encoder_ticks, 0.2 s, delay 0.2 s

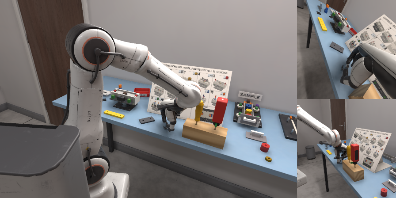R joints 54 2 124 35 63 -123, 433 -263 837, 7 2 -100, 94 34 7, 12, tips 24 43 154, 25 90 157, 9 61 105, -14 58 93, -31 56 83. Torso joints 357. Base. Camera -353 -218 1391, 89 6 -46, 8 -100 2
2668,2076,3456,2441,2763,647,12,24,43,154,25,90,157,9,61,105,-14,58,93,-31,56,83,357,0,0,2048

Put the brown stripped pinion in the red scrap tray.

2668,2066,3450,2429,2774,658,15,24,39,154,25,94,157,9,61,105,-14,57,94,-30,55,84,357,0,0,2048
